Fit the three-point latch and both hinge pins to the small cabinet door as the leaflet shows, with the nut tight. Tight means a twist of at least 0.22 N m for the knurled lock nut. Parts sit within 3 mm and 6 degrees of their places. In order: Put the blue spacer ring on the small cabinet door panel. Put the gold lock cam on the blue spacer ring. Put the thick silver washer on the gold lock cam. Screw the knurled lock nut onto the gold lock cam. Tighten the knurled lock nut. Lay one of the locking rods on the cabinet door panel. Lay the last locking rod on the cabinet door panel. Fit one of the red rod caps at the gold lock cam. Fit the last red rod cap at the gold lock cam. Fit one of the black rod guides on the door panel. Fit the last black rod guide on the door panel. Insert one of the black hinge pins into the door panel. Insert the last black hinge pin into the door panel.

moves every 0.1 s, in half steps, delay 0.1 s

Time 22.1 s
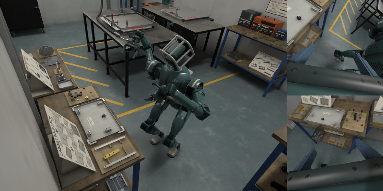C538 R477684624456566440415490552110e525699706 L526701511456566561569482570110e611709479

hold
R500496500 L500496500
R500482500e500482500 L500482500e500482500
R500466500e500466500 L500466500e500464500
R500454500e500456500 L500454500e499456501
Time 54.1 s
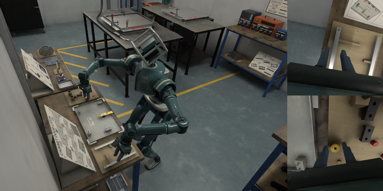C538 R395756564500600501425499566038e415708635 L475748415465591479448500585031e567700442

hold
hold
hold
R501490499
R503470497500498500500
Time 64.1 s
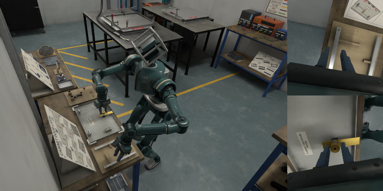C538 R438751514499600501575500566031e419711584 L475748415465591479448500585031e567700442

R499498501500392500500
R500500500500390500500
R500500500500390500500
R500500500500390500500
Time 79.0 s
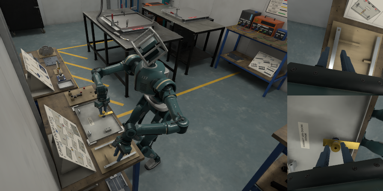C538 R437750514498600501553500585030e418708584 L475748415465591479448500585031e567700442

R500498500500390500500
R500498500500390500500
R500500500500390500500
R500502500500390500500
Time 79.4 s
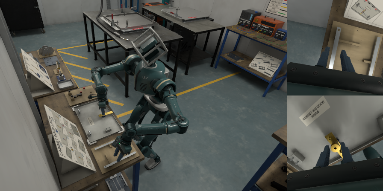C538 R437750514499600501473499596030e418706585 L475748415465591479448500585031e567700442

R500500500500390500500
R500500500500390500500
R500500500500390500500
R500500500500390500500
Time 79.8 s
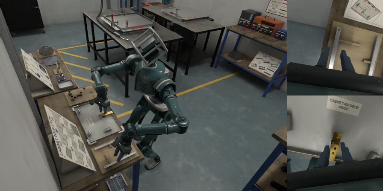C538 R437750514499600501411499545030e418705585 L475748415465591479448500585031e567700442

R500500500500390500500
R499500501501390501500
R499500501501390501500
R500500500501390499500
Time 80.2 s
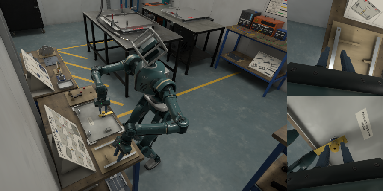C538 R437750514499600501407499464030e417703585 L475748415465591479448500585031e567700442

R500500500501390499500
R500500500500390500500
R500500500500390500500
R500500500500390500500
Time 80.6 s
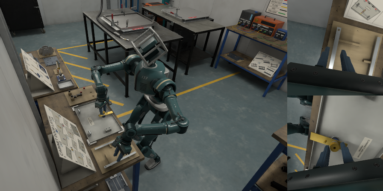C538 R437750514499600501464501407030e417702585 L475748415465591479448500585031e567700442

R500500500501390499500
R500500500501390499500
R500500500500390500500
R500500500500390500500
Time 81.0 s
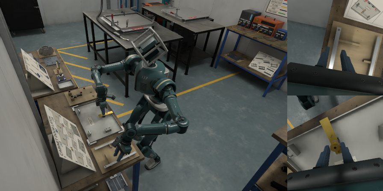C538 R437750514499600501544502410030e417701585 L475748415465591479448500585031e567700442

R500500500501390501500
R500500500501390501500
R500500500500388500500
R500500500500414500500
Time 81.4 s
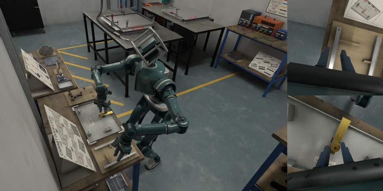C538 R437750514498600501596502472030e417701585 L475748415465591479448500585031e567700442

R500500500500460500500
R500500500500490500500
hold
R500500500
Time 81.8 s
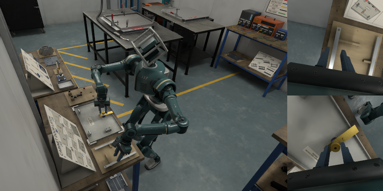C538 R437750514499600501599501512030e417700585 L475748415465591479448500585031e567700442

R500500500500500500470
hold
hold
hold
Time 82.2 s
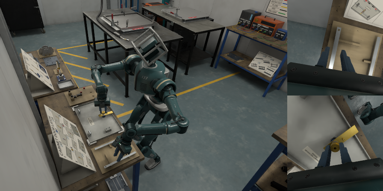C538 R438750514499600501599501512024e417701585 L475748415465591479448500585031e567700442

R499500499500526500500
R499500499500570500500
R499500499500600500500
R497500500500610500500
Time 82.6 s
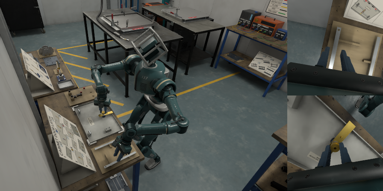C538 R438750514499600501598501478024e417701585 L475748415465591479448500585031e567700442

R497500500499612501500
R497500500499614501500
R497500500499612501500
R499500499500612500500
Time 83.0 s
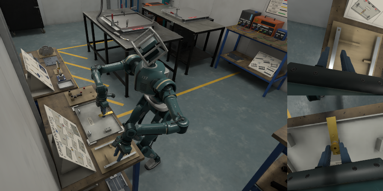C538 R438750514499600501550502413024e417701585 L475748415465591479448500585031e567700442

R499500499500612500500
R497498500499612501500
R497498500499612501500
R497498500499612501500
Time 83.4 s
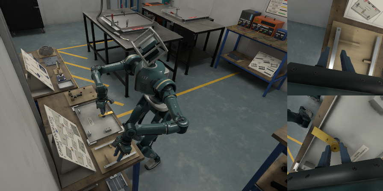C538 R438750514499600502470501405024e417702585 L475748414465591479448500585031e567700442

R497498500499612501500
R499498499499612501500
R499498499499612501500
R497498500499612501500e501512499
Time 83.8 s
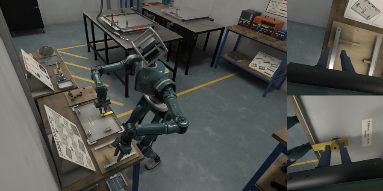C538 R438751514499600502409500459024e417703585 L475748415465591479448500585031e567700442

R497498500499610501500
R497498500499610501500
R497498500500610503500
R497498500500610503500
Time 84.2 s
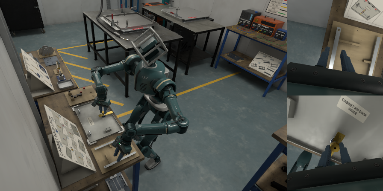C538 R438751514500600501408499540024e418705585 L475748415465591479448500585031e567700442

R499498499499610501500
R497498500499610501500
R497498500500610500500
R497498500500612500500
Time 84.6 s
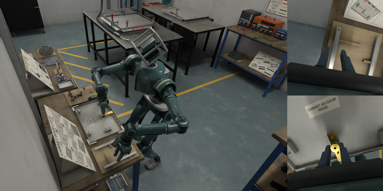C538 R438751514499600501467499594024e418706585 L475748415465591479448500585031e567700442

R499498499499612501500
R499498499499610501500
R499498499499610501500
R497498500499610501500
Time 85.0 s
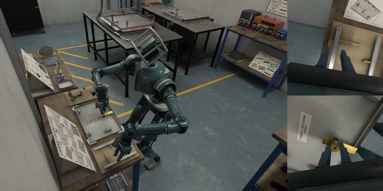C538 R438751514499600501548499588024e418708585 L475748415465591479448500585031e567700442

R497498500499586501500
R499498499500542500500
hold
hold
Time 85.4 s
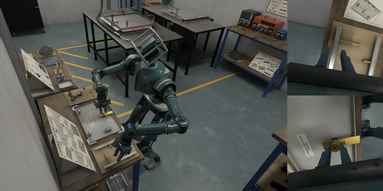C538 R438751514499600501584500554024e418709584 L475748415465591479448500585031e567700442

R497498500500500500510
R497498500500500500506
hold
R501498499
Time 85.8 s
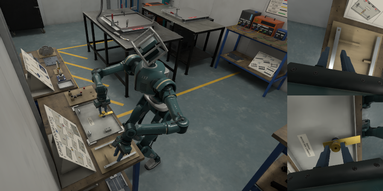C538 R437750514499600501584500554030e418709584 L475748415465591479448500585031e567700442

R501500499500492500500
R500500500500452500500
R500500500500412500500
R500500500500394500500
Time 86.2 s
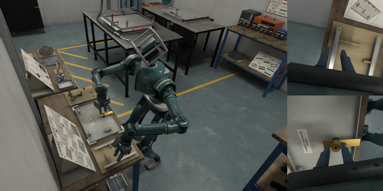C538 R437750514499600501569500573030e418709584 L475748415465591479448500585031e567700442

R500500500500390500500
R500500500500390500500
R501500501500390500500
R500500500500390500500
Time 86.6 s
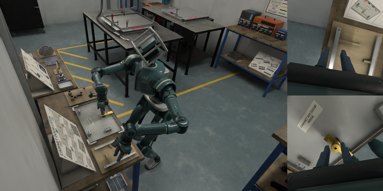C538 R437750514499600501493499600030e418707585 L475748415465591479448500585031e567700442

R500500500501390501500
R500500500501390501500
R500500500500390500500
R500500500500390500500
